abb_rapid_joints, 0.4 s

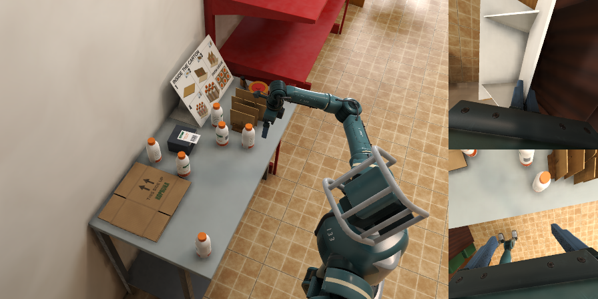R joints 98 68 -79 89 -89 103 -158, 474 -417 1163, 9 0 -100, 0 -100 0, 110. L joints 107 57 -125 68 -103 79 -168, 525 567 1042, 2 49 -87, 3 87 49, 3. Torso joints 478. Base. Camera 186 713 2432, 25 -57 -78, -92 -39 -1
T_ROB_R: MoveAbsJ [97.8,67.6,-79.1,89.5,-89.3,103.3,-158.2], vmax, fine, tool0;
T_ROB_R: g_MoveTo 110.0;
T_ROB_L: MoveAbsJ [107.1,56.5,-125.1,68.3,-103.3,78.9,-168.4], vmax, fine, tool0;
T_ROB_L: g_MoveTo 2.9;
Set_torso [478.1];
Set_base [0.0,0.0,0.0];

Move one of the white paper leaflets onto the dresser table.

T_ROB_L: MoveAbsJ [106.3,56.5,-125.2,67.8,-103.6,78.1,-168.4], vmax, fine, tool0;
T_ROB_L: g_MoveTo 0.0;
